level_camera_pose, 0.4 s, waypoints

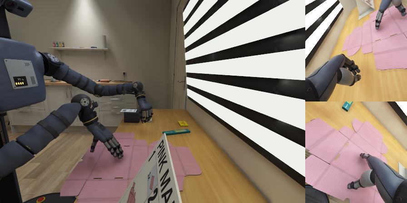R -219 345 550, -24 97 -1, 97 24 1, 96, tips 17 14 127, 25 136 106, 9 140 113, -16 136 106, -35 120 90. L -55 305 831, 0 100 0, -51 0 86, 3, tips 15 -38 125, 21 -56 125, 4 -56 125, -12 -56 122, -27 -59 109. Base. Camera 376, 0 22 98, 100 -2 0
R445586388476597499597524501096t500500500i500500500m500500500r500500500l500500500 L486576458500600500449500586003t500500500i500500500m500500500r500500500l500500500 B500500500

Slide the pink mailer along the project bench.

R453589388477597500597523501096t499500500m495502499 L486576458500600500449500586004m500501500
